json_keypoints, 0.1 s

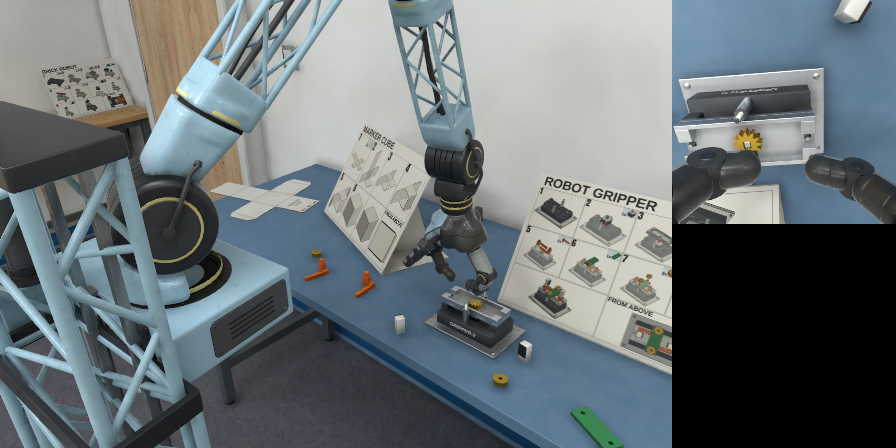R 575 -191 99, 9 -4 -100, 26 97 -1, 32, tips 0 -29 157, 30 125 157, 0 26 160, -30 124 157. Base. Camera -289 -628 717, 67 60 -44, 64 -77 -6
{"arm": {"points": [563.8, -186.0, 218.8, 568.0, -215.8, 99.8, 581.7, -165.3, 99.1], "thumb": [0.0, -29.5, 157.4], "index": [30.3, 124.8, 156.9], "middle": [0.0, 26.1, 160.1], "ring": [-30.3, 124.3, 157.4]}, "base": [0.0, 0.0, 0.000]}

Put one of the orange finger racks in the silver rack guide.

{"arm": {"points": [567.9, -157.3, 215.8, 561.6, -187.0, 96.8, 589.6, -142.4, 95.8], "thumb": [0.0, -29.3, 157.5], "index": [30.3, 124.7, 157.1], "middle": [0.0, 26.2, 160.0], "ring": [-30.3, 124.8, 156.9]}}
